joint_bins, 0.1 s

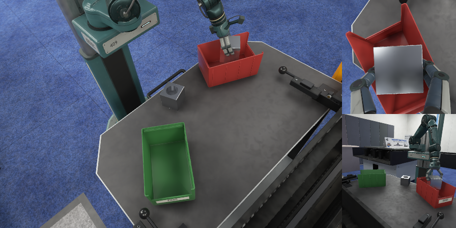R joints -7 -58 44 117 81 -10 32, 396 341 143, 30 24 -92, 64 -77 1, 70, tips 0 -43 122, 10 41 123, -10 42 123. Torso joints 787. Camera 887 -307 836, -49 30 -82, 66 75 -11

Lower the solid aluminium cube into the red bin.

140 113 145 113 120 127 138 133 128 128 128 128 128 128 128 128 128 128
